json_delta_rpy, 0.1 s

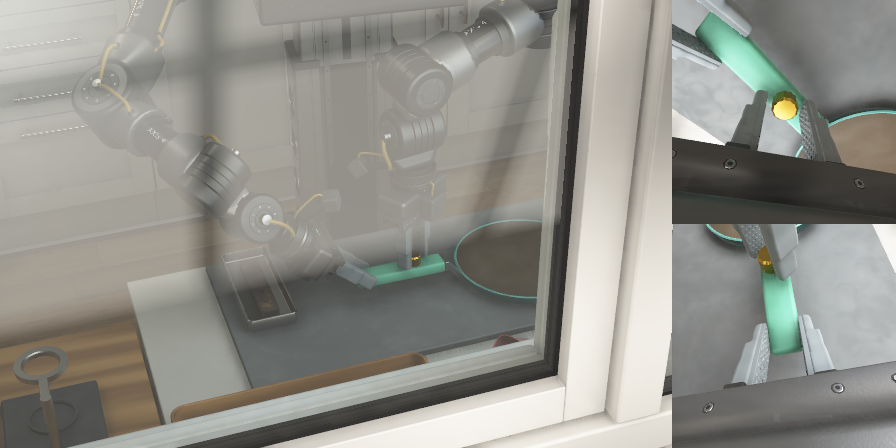R 536 -89 61, -9 76 -64, 99 12 0, 29. L 527 -12 78, 1 0 -100, -68 74 0, 33. Camera 1884 -330 1003, -84 13 -53, 17 98 -4

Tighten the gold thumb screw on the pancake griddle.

{"right": {"grip": 0.00}, "left": {"position": {"x": -0.3, "y": 0.1, "z": 0.4}, "grip": 0.27}}
